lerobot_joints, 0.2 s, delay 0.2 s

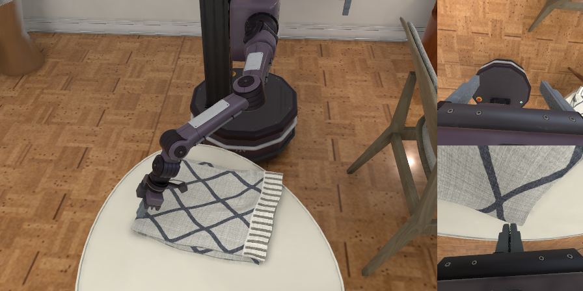R joints -46 89 -120 51 47 11 -78, -284 -800 412, -46 -25 -85, 36 -93 8, 1. L joints 169 -2 -124 90 -48 79 -172, 372 -49 765, 0 0 -100, 0 -100 0, 110. Torso joints 215. Camera 87 -1522 1489, -10 69 -71, 99 11 -3
{"right_j1.pos": -46.4, "right_j2.pos": 88.7, "right_j3.pos": -120.1, "right_j4.pos": 51.2, "right_j5.pos": 46.6, "right_j6.pos": 10.9, "right_j7.pos": -78.5, "right_grip.pos": 1, "left_j1.pos": 168.6, "left_j2.pos": -1.5, "left_j3.pos": -124.0, "left_j4.pos": 90.0, "left_j5.pos": -48.5, "left_j6.pos": 78.6, "left_j7.pos": -172.3, "left_grip.pos": 100, "t1.pos": 215.1}

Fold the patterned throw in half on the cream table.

{"right_j1.pos": -46.2, "right_j2.pos": 100.0, "right_j3.pos": -119.1, "right_j4.pos": 72.6, "right_j5.pos": 56.4, "right_j6.pos": 11.7, "right_j7.pos": -81.3, "right_grip.pos": 32, "left_j1.pos": 168.6, "left_j2.pos": -1.5, "left_j3.pos": -124.0, "left_j4.pos": 89.9, "left_j5.pos": -48.5, "left_j6.pos": 78.6, "left_j7.pos": -172.3, "left_grip.pos": 100, "t1.pos": 215.0}
